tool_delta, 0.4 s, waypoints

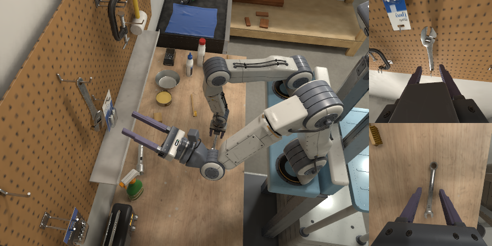R 201 1314 781, 3 99 13, 97 0 -24, 46. L -124 632 408, -89 -29 34, -35 0 -94, 46. Camera 1341, 2 84 55, 100 -2 0

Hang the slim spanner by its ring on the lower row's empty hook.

R501502516500500501500 L500500500
